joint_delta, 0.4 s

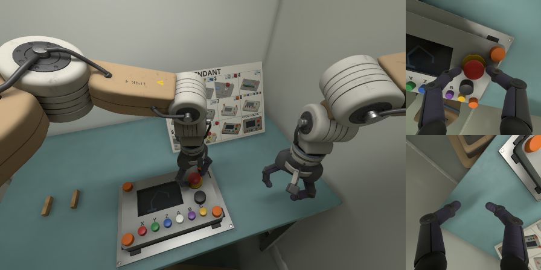R joints 113 24 -114 118 -68 12 122, 333 -190 131, -1 0 -100, 50 87 -1, 48, tips 0 -33 146, 0 32 147. L joints 99 -4 -111 80 -70 12 -55, 386 50 76, 0 0 -100, 65 -76 0, 46, tips 0 32 146, 0 -31 147. Torso joints 537. Base. Camera 101 4 568, 69 5 -72, 7 -100 0

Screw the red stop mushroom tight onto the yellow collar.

R508501504502497509501500t500500500i500501500 L506500505501495504999501t500501500i500500500 T495
